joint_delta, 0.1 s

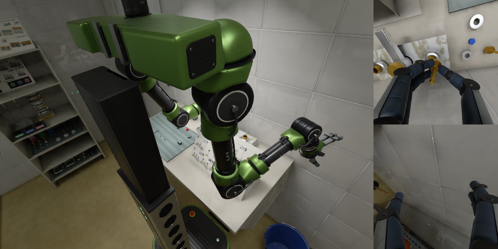R joints 24 -1 120 -6 -99 -5, 539 -436 294, 78 -37 -50, 51 -9 86, 126, tips 0 -75 146, 12 74 147, -12 74 147. L joints -6 19 82 -34 -92 -107, 593 219 164, -4 -9 -100, 31 95 -10, 6, tips 0 13 145, 12 -11 146, -12 -10 146. Torso joints 770. Base. Camera -224 -472 939, 48 63 -61, 73 -67 -12

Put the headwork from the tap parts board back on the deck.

R500499501500500500500t500500500i500500500m500500500 L481511460503524520494t500489496i500511495m500508497 B500500500
